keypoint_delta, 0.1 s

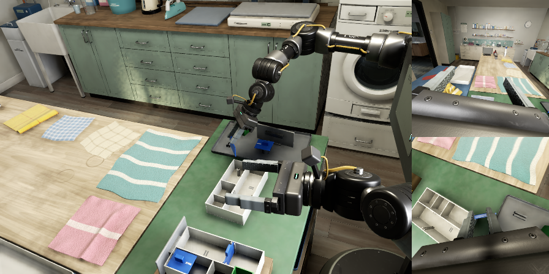R 13 769 980, -56 82 -13, -22 0 98, 27. L 17 469 458, -94 7 33, 34 18 92, 110. Base. Camera 1769, -7 61 79, 99 11 0

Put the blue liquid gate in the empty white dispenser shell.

R500498466506500502511500446 L500500500 B500500500
